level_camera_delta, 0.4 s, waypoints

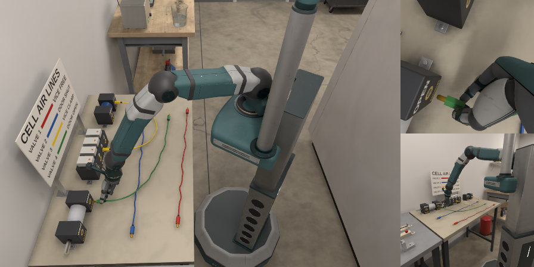R -391 1057 553, -38 66 -65, 6 71 70, 4, tips 15 33 124, 16 59 125, 7 45 63. Base. Camera 1107, 1 75 66, 100 -1 0

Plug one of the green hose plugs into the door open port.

R498500500500499500496t502511497i502489496m500500500 B500500500
